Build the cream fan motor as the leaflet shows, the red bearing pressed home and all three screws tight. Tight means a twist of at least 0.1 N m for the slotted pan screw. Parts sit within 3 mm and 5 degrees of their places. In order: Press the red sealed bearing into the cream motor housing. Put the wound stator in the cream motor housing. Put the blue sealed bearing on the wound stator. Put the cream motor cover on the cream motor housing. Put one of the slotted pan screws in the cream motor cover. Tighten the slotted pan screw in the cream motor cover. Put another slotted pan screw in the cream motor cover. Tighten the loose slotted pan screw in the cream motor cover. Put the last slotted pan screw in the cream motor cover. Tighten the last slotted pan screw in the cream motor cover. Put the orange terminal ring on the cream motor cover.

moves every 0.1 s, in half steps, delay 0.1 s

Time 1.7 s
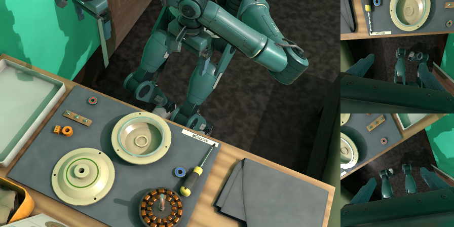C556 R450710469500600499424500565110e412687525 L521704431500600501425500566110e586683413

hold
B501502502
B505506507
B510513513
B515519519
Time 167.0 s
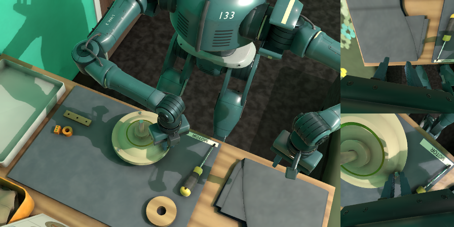C556 R510759391500600501586500551014e451707436 L589731359500600501423499564040e651685400

R504500505500382500500
R503500506498382499500
R502500505501382498500
R499500506501380498500
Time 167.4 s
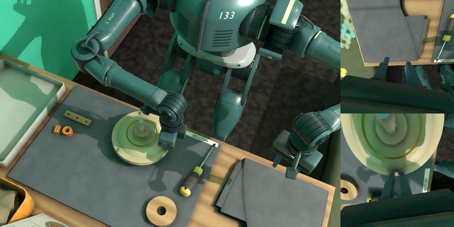C556 R511759392499600500515500599014e451704435 L589731359500600501423499564040e651685400

R499500506501380498500
R497500505500398500494
R499500502500480500500
R502500497500570500500
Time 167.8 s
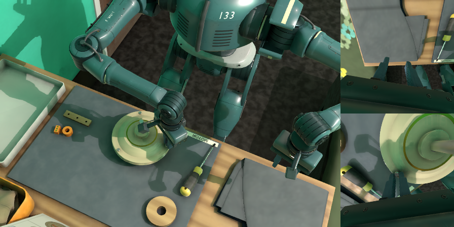C556 R511759393499600500442500582010e450701435 L589731359500600501423499564040e651685400

R501500494500610500500
R499500493500620500497
R498500495500620500500
R498502495501620503500
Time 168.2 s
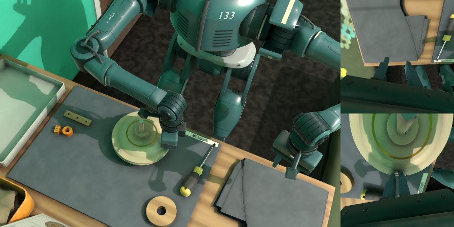C556 R511759392500600501519500598009e450703435 L589731359500600501423499564040e651685400

R496502495501618503500
R496500495500620500500e500520504
R495500497500618500500
R495500497499604502505
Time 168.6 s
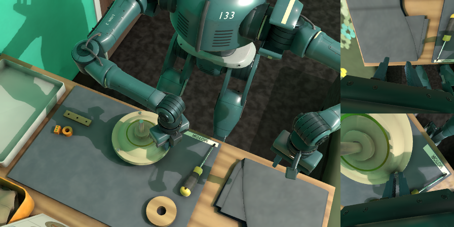C556 R510759391500600501588499547009e451706436 L589731359500600501423499564040e651685400

R500500500499520502500
R503502502500430500500
R505500503501390498500
R505500503501380498500
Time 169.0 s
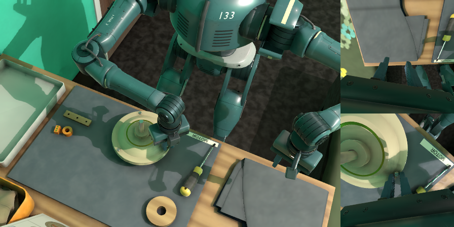C556 R510759391500600501580499560014e451706436 L589731359500600501423499564040e651685400

R504500505498382499500
R503500506498382499500
R501500507500382500500
R499500506500382500500
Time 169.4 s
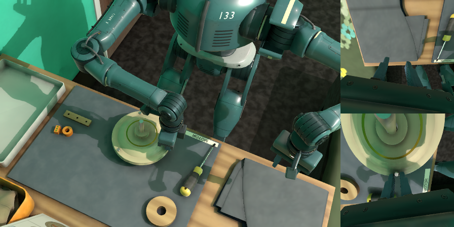C556 R511759392499600500514500599014e451704435 L589731359500600501423500564040e651685400

R499500506501380498500
R497500505501396498494
R499500502500482500500
R502500497502570501500
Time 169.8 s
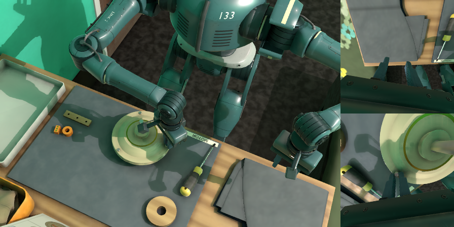C556 R511759393500600499442500582010e449702436 L589731359500600501423499564040e651685400

R501500494502612501497
R501500494499620502500
R498500495499622502500
R498500495500620500500
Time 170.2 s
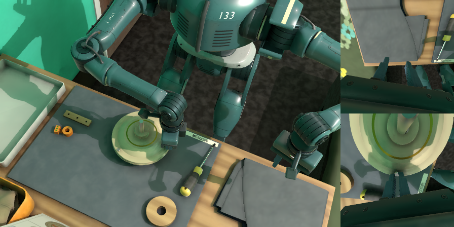C556 R511759392499600500519500598010e451703435 L589731359500600501423499564040e651685400

R496500495500618500500
R496500495500620500500
R495500497500620500500e500520504
R494500499499604502504
